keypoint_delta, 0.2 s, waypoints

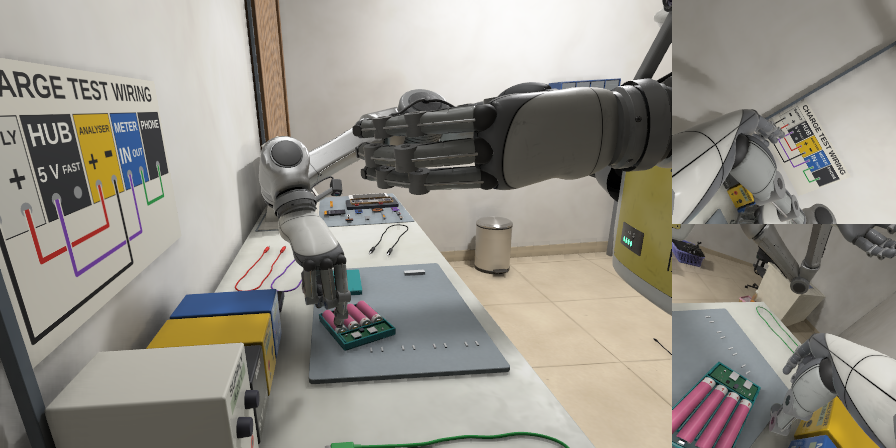R -28 286 524, 1 100 -4, 39 -4 -92, 31, tips 14 20 130, 17 87 133, 5 48 97, -11 43 71. L 72 18 366, -66 -2 75, 75 -16 65, 104, tips 9 10 133, 25 -112 135, 6 -113 135, -11 -113 131. Base. Camera 364, -2 28 96, 100 6 0

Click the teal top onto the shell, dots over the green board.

R500500500475502560525497441t495471504i506523502m501557538r500500500 L500500500500500500500500500 B500500500
